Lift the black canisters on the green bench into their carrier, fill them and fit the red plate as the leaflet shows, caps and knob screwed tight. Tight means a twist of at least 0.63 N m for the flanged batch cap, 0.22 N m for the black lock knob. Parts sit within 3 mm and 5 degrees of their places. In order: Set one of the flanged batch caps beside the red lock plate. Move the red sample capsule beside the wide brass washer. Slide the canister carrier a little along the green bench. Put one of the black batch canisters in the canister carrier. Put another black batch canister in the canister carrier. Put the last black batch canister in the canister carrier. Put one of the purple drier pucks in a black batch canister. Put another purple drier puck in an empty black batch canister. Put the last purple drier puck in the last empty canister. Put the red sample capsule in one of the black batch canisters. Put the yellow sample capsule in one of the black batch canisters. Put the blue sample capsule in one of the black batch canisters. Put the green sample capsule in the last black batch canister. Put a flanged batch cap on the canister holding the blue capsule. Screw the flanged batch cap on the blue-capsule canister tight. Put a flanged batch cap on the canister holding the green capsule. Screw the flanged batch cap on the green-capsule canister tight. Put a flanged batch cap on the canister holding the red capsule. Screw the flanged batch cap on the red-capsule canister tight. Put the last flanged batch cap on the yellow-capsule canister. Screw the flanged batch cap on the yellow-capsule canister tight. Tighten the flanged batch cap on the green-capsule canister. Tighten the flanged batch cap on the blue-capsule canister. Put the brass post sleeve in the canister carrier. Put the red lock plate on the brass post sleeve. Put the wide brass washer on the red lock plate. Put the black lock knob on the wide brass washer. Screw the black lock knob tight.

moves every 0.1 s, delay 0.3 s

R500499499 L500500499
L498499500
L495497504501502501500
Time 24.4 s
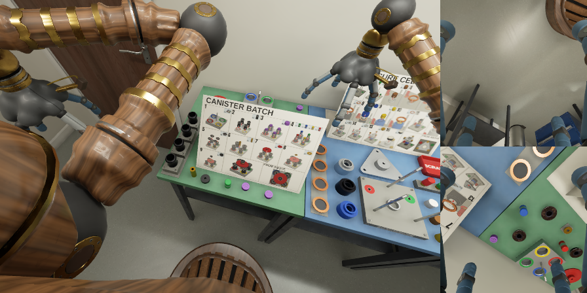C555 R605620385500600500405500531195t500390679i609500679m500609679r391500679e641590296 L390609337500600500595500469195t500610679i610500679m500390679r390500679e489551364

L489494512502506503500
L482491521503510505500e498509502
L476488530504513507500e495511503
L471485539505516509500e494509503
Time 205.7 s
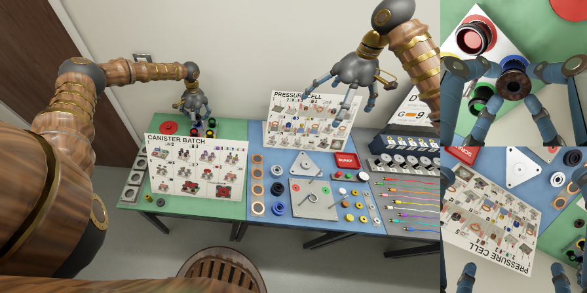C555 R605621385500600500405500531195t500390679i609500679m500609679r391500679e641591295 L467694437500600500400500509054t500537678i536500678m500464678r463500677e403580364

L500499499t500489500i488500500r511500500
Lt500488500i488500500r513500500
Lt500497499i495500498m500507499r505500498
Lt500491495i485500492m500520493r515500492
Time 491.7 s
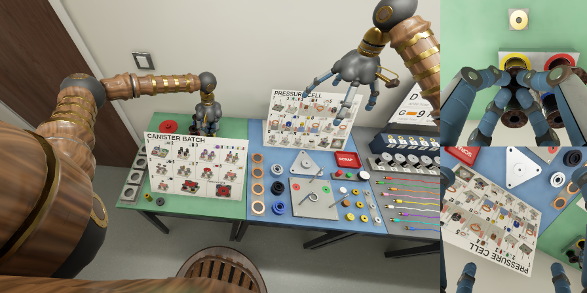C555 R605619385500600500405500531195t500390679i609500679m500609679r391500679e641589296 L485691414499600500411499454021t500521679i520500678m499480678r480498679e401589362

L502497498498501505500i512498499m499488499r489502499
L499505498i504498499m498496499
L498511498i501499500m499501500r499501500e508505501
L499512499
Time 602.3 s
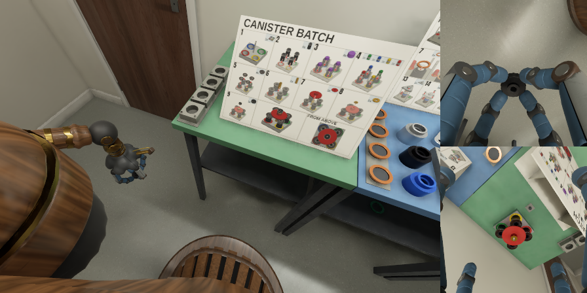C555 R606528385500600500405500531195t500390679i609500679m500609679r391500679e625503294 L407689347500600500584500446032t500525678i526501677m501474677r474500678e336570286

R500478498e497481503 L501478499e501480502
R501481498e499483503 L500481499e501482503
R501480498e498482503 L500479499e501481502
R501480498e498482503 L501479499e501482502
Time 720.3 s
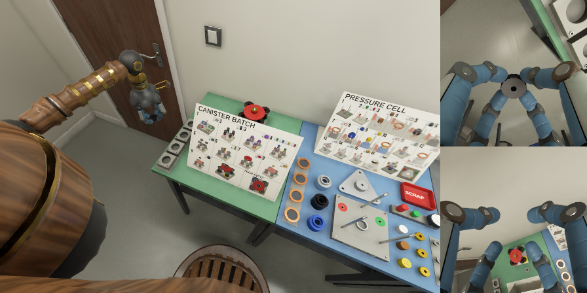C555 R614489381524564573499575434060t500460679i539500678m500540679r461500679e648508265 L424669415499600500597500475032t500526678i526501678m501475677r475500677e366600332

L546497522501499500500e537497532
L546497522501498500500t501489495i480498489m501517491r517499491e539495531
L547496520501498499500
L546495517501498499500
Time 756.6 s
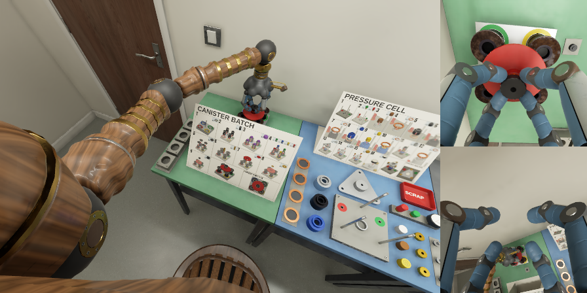C555 R614489380524564573498575434060t500460679i539500678m500540679r461500679e647508264 L542667427500600500522500402032t500526678i526500678m500474678r475500678e455599367

L498499498499546500500
L498499499499546500500
L499499498500547500500e506491503
L498499498500547500500
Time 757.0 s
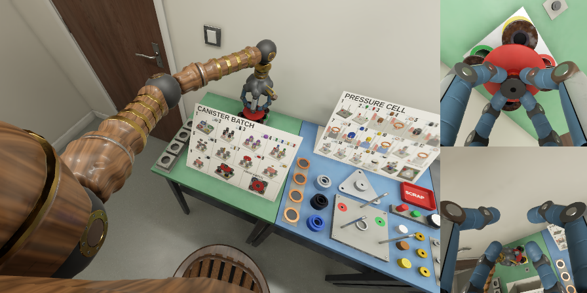C555 R614489380524564573498575434060t500460679i539500678m500540679r461500679e647507264 L542667427500600500452500412032t500525678i526500678m500474678r475499678e454595368

L498499498500546500500
L498499498500546500500e504495501
L498499498500546500500m502519490
L498499498500546500500
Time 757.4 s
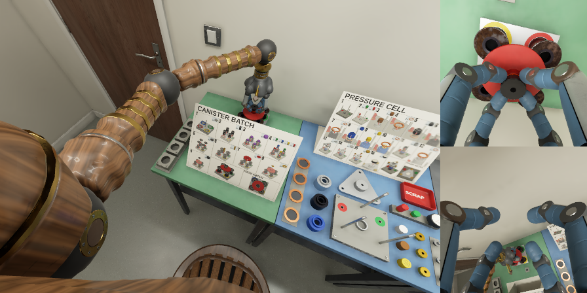C555 R614489380524564573498575434060t500460679i539500678m500540679r461500679e647507264 L542667427500600500406500466032t500525678i526500678m500474678r475499678e454593369

L498499498500546501500e506494501
L498499499500547501500
L498499499500547500500i481503490m504519490
L498499498500546500500e504495501
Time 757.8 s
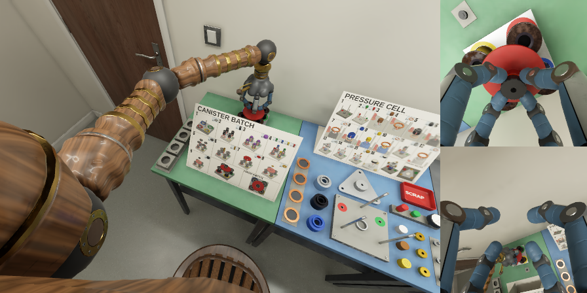C555 R614489380524564573498575434060t500460679i539500678m500540679r461500679e647508264 L542667427500600500407499536032t500525678i525499678m499474678r474500678e454590370

L498499499500546500500
L498499499500546500500
L498499499500539500500e506496501
L498499499500521500500
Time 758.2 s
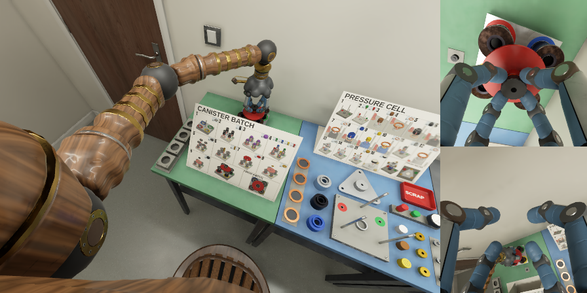C555 R614489380524564573498575434060t500460679i539500678m500540679r461500679e647508264 L542667427500600501454500589032t500526678i526500678m499474678r474500678e453588370

Li481505490m507518490r518496491
hold
hold
L498499499500519500500
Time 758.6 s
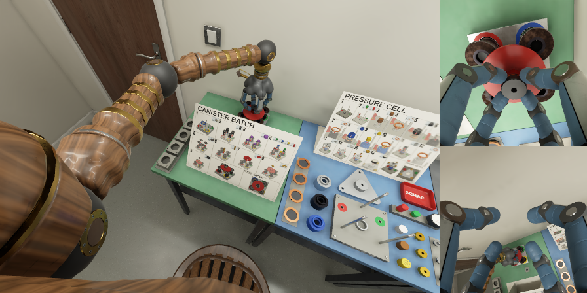C555 R614489380524564573498575434060t500460679i539500678m500540679r461500679e647508264 L542667427500600501489500599031t500526678i525499678m498475678r474502678e453587371

L498499499500537500500i481506490r518495491
L498499499500541500500e506496501
L498499499500542500500
L499498499500543500500t500487493i482508490m508517491r518493491
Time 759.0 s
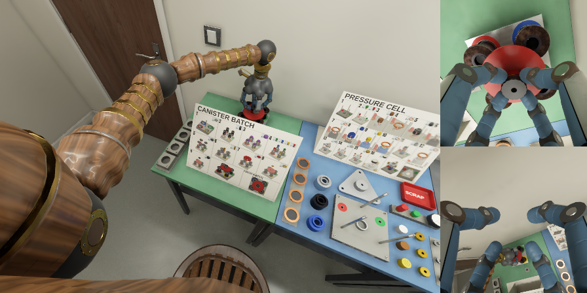C555 R614489380524564573498575434060t500460679i539500678m500540679r461500679e647508264 L542667427500600500515500599031t500526678i525498678m498475678r474502678e453587371

L499498498500540500500i482509490m510517491r518490491
L498499498500525500500i481512490m512517491r517488491
Li481516490
L499499499
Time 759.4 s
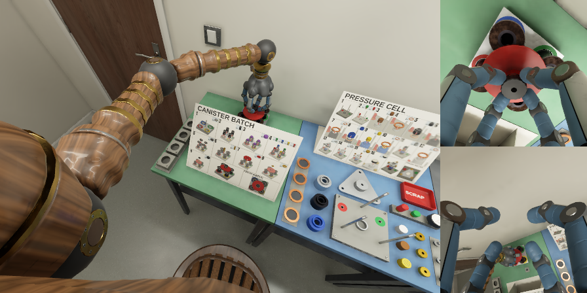C555 R614489380524564573498575434060t500460679i539500678m500540679r461500679e647507264 L542667427500600500570500572032t500526678i525495678m498475677r474503678e453585371

Li482510490m507516492r518489491
Lt500490495i486504493m504512494r514492493
Lt500496498i495502498m502504498r505497498
Lt500501500i501500500m500499500r500501500
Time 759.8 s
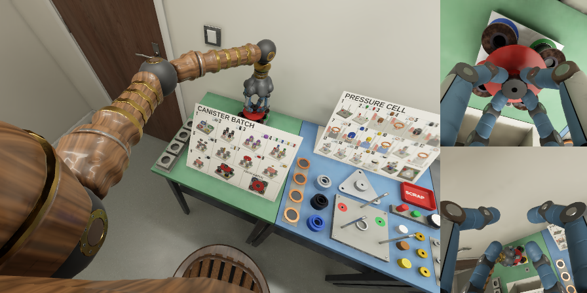C555 R614489380524564573498575434060t500460679i539500678m500540679r461500679e647507264 L542667427500600500574500567032t500526678i525501678m499475678r474502678e453585371

Lt500502500r499500500
Lt500502500i502501500m501499500r498500500
Lt500502500m501498500r498500500
Lt500505500i506501500m501494500r494499500
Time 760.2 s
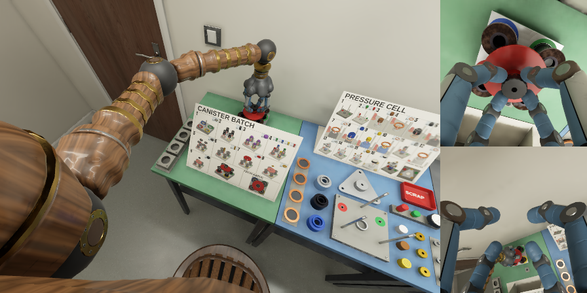C555 R614489380524564573498575434060t500460679i539500678m500540679r461500679e647507264 L542667427500600500575500567035t500528679i527500678m499473678r472503679e453585371

Lt500505500i507500500m500493500r495498500
Lr496498500
Lm500497501r498498500
L498496499e504497500
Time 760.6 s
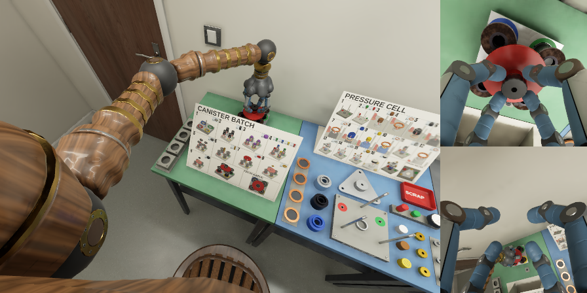C555 R614489380524564573498575434060t500460679i539500678m500540679r461500679e647507264 L542667427500600500575500566045t500533679i532501678m500469678r468502678e453585371

L498485499e501490501
L498473498t500503500i503500500m500497500r496500500
L497468494t500509500i509500500m500491500r491500500
L495466489500500500500t500510500i510500500m500490500r490500500
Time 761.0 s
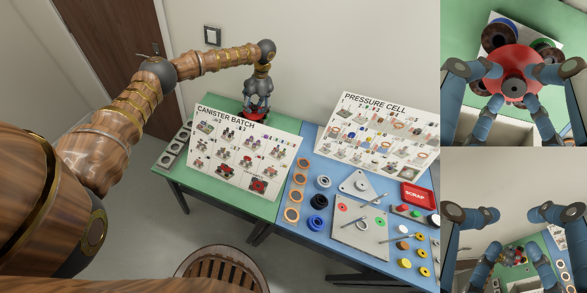C555 R614489380524564573498575434060t500460679i539500678m500540679r461500679e647507264 L542665427500600500575500566049t500534679i535500678m500466679r466500678e453583371

L491466481
L487466475e479483502
L487469474
L489475477
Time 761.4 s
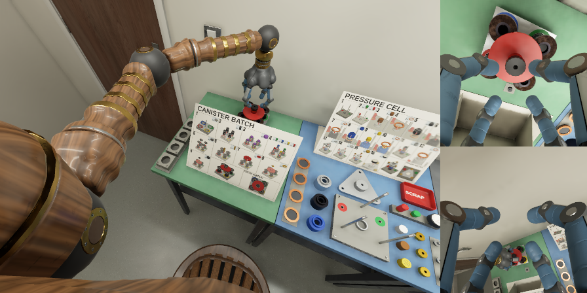C555 R614489380524564573498575434060t500460679i539500678m500540679r461500679e647507264 L540650422501600501575499566068t500544679i544500678m500457679r457500678e446577373

L493486486
hold
hold
hold
